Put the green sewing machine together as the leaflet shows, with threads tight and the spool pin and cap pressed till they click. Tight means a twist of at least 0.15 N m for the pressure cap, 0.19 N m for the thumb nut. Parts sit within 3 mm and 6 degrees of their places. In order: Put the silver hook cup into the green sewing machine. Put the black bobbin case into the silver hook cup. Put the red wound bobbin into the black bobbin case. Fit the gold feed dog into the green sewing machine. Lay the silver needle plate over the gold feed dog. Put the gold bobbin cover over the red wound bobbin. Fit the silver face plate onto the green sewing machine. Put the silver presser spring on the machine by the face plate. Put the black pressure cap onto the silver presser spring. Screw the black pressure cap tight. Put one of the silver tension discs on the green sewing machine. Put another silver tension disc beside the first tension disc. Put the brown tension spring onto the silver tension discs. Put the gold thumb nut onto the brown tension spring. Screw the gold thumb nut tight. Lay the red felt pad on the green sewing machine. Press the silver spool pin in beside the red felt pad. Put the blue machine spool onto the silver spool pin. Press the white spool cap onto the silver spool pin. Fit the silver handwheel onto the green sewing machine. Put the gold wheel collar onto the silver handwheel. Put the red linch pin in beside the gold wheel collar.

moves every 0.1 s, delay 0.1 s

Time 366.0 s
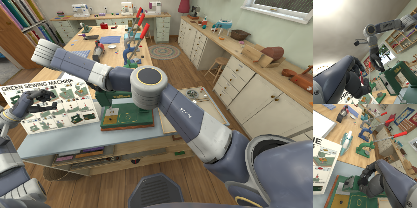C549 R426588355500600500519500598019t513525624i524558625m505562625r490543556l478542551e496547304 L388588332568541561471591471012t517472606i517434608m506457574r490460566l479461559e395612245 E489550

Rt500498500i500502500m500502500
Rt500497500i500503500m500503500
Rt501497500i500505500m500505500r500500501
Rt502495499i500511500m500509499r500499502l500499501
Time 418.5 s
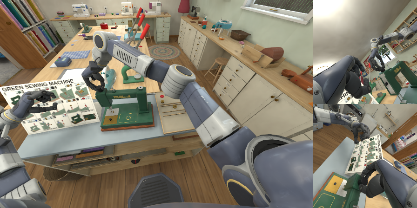C549 R427589354500600500400500503019t515526624i524559625m506563625r490541558l479540553e520556322 L388589332568541561471591471012t517472606i517434608m506457574r490460566l479461559e396613245 E489550

R502499499500518500500
R501499499500518500500t502520494l500501499
R501499499500518500500t502518495i498491497r499501499l500501499
R501499499500518500500e501491499
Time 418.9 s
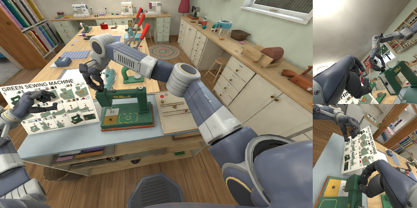C549 R427589354500600500406500533019t514527624i524559625m506563625r490542557l478541551e525555324 L388589332568541561471591471012t517472606i517434608m506457574r490460566l479461559e396613245 E489550

R501499499500518500500r499501499
R501498500500518500500t503520494i498491497m500490496
R501498500500518500500t504523493i498490496m500488495
R502499501501518500500t505526492i498489496m500487494
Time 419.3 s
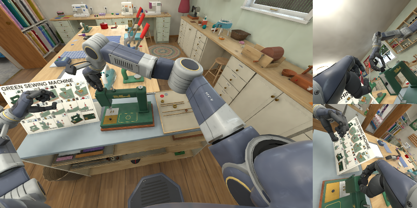C549 R426588354500600500416500554019t513527624i523558625m506563625r489543556l478542551e524551324 L388588332568541561471591471012t517472606i517434608m506457574r490460566l479461559e396612245 E489550

R502499501501518500500t506527491m499486494
R502499501500518500500t507527491
R502499501500519500500t508527491e488491494
R503499502500519500500
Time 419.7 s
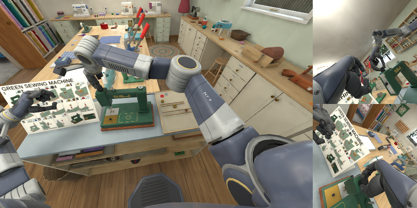C549 R426588354500600500436500577017t511527624i523556624m506563625r489543556l478542551e521547322 L388588332568541561471591471012t517472606i517434608m506457574r490460566l479461559e396612245 E489550

R503499502500519500500
R504500502500519500500t510527491i498492497m499485493
R504500502500519499500
R504500501500519499500
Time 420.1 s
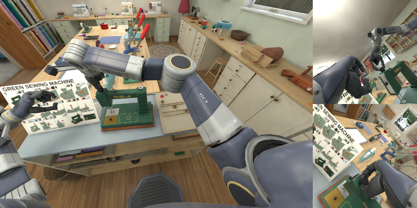C549 R426589354499600500459500591017t510527624i523555624m506564625r489543556l478542551e515546319 L388589332568541561471591471012t517472606i517434608m506457574r490460566l479461559e396613245 E489550

R504500501500519500500
R505500501500519500500t512527490i499493497
R506500501500519499500
R507499500500519499500t504525491i499492498m500480492
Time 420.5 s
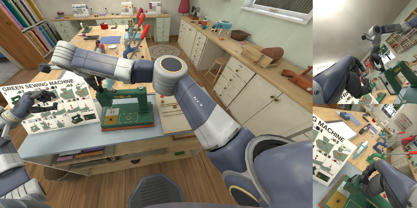C549 R426589355499600500485500599009t521535622i523553623m505564625r489543556l478542551e508546314 L389589332568541561471591471012t517472606i517434608m506457574r490460566l479461559e397613245 E489550

R508499499500519499500t496516493i498492497m500484494
R508499497499517499500t495513495m500485494
R508500496499513499500t495513495i498489496m499485494
R508500496500508499500t495512495
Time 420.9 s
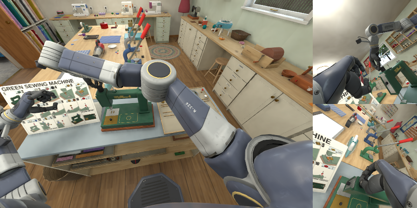C550 R426589355499600500510500599000t523545619i522551623m507561625r489543556l478542551e501546307 L389589332568541561471591471012t517472606i517434608m506457574r490460566l479461559e397613244 E489550

Rt495512495i498490496m497484493
Rt495512495i497489496m497483493
R508501495
Ri498488495
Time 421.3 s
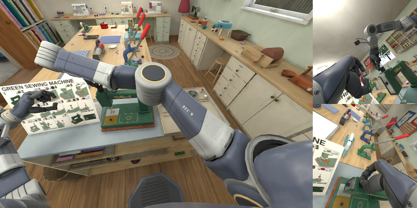C550 R426589355499600501515499599000t524547619i522551625m507560626r489543556l478542551e500546306 L389589332568541561471591471012t517472606i517434608m506457574r490460566l479461559e397613244 E489550

Rt494513494i498487494m498482492
Rt496513494
Rt495509496i499492496m498486493r500500501l500500501
R507501494t492493502i501506500m499500497r500499504l501498504
Rt491476505i502522502m500513499r501498508l501498506
Rt490471505i501523501m500517499r500499505l501498506
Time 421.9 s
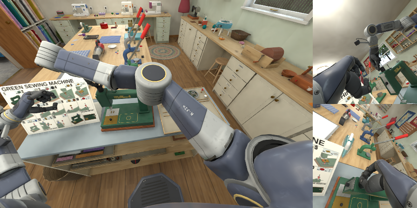C550 R426588355499600501515499599000t525547619i524554625m507561625r490542559l478541553e500546306 L389589332568541561471591471012t517472606i517434608m506457574r490460566l479461559e397613244 E489550

Rt487465504i500518500m499516500l500499504
Rt485465503m499508500r500500502l500499503
Rt487477500m499502501l500500502
Rt498499500r500500502
